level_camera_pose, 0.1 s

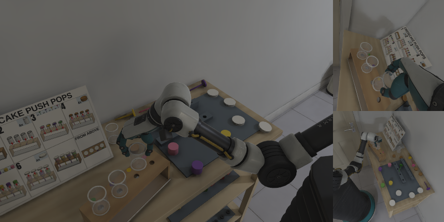R -87 589 504, -4 100 1, -100 -4 5, 44, tips 15 14 124, 24 73 126, 6 74 125, -10 42 56, -22 42 51. Base. Camera 803, 0 65 76, 100 -1 0
R478647376496600501400496505044t500500500i500500500m500500500r500500500l500500500 B500500500

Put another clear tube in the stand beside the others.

R476651374495600500400495505030t501510499i499493499m500495499
